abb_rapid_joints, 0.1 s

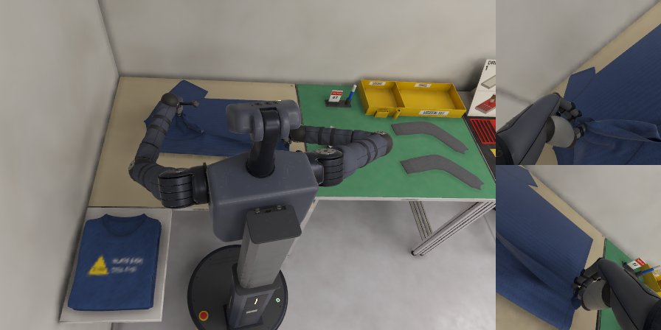R joints 51 64 -85 117 21 -62 84, 477 -279 58, 1 0 -100, 98 -18 1, 0, tips 14 49 121, 22 55 126, 3 54 125, -12 47 122, -28 50 109. L joints 43 24 -37 77 30 -66 18, 673 185 104, 2 0 -100, -98 18 -2, 0, tips 16 -42 122, 21 -58 125, 4 -58 125, -13 -53 122, -28 -55 109. Torso joints 778. Base. Camera -456 216 1338, 54 -19 -82, -21 -97 9
T_ROB_R: MoveAbsJ [51.1,63.8,-84.7,117.4,21.0,-62.4,83.9], vmax, fine, tool0;
T_ROB_R: g_MoveTo 0.0;
T_ROB_R: Set_thumb [14.4,48.5,120.9];
T_ROB_R: Set_index [22.1,55.4,126.3];
T_ROB_R: Set_middle [3.1,53.7,125.4];
T_ROB_R: Set_ring [-12.2,47.1,121.8];
T_ROB_R: Set_little [-28.0,49.7,109.3];
T_ROB_L: MoveAbsJ [43.4,23.9,-37.4,77.2,30.2,-65.9,18.2], vmax, fine, tool0;
T_ROB_L: g_MoveTo 0.5;
T_ROB_L: Set_thumb [15.6,-42.2,122.3];
T_ROB_L: Set_index [21.1,-57.8,125.1];
T_ROB_L: Set_middle [4.1,-57.6,124.7];
T_ROB_L: Set_ring [-12.6,-53.2,122.0];
T_ROB_L: Set_little [-27.8,-55.1,109.0];
Set_torso [778.4];
Set_base [0.0,0.0,0.0];

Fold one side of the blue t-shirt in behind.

T_ROB_R: MoveAbsJ [50.5,63.1,-84.8,115.8,20.4,-61.6,83.9], vmax, fine, tool0;
T_ROB_R: g_MoveTo 0.2;
T_ROB_R: Set_thumb [19.2,71.3,107.7];
T_ROB_R: Set_index [19.6,34.5,117.0];
T_ROB_R: Set_middle [4.3,44.3,120.5];
T_ROB_R: Set_little [-27.8,50.1,109.3];
T_ROB_L: MoveAbsJ [43.9,22.1,-37.8,72.0,29.8,-62.4,16.7], vmax, fine, tool0;
T_ROB_L: g_MoveTo 0.0;
T_ROB_L: Set_thumb [16.2,-49.7,119.5];
T_ROB_L: Set_index [20.7,-50.5,122.6];
T_ROB_L: Set_middle [4.4,-55.7,123.7];
T_ROB_L: Set_ring [-12.6,-54.0,122.0];
T_ROB_L: Set_little [-27.7,-55.5,109.0];
